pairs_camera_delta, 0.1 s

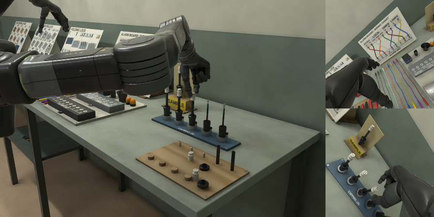R 99 -56 960, 12 96 26, 51 -29 81, 21, tips 15 22 125, 16 72 126, 6 43 74, -10 40 66, -22 39 60. L -467 -338 1280, 0 95 32, -74 22 -64, 96, tips 15 12 123, 21 -106 124, 4 -106 125, -13 -107 122, -28 -104 102. Base. Camera 1197, 0 -95 -32

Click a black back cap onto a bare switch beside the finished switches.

R: position x=+0 y=-8 z=-2 thumb thumb_x=+0 thumb_y=+0 thumb_z=+0 index index_x=+0 index_y=+0 index_z=+0 middle middle_x=+0 middle_y=+0 middle_z=+0 ring ring_x=+0 ring_y=+0 ring_z=+0 little little_x=+0 little_y=+0 little_z=+0 | L: position x=+0 y=+0 z=+0 | base forward=+0 left=+0 turn_left=+0.0
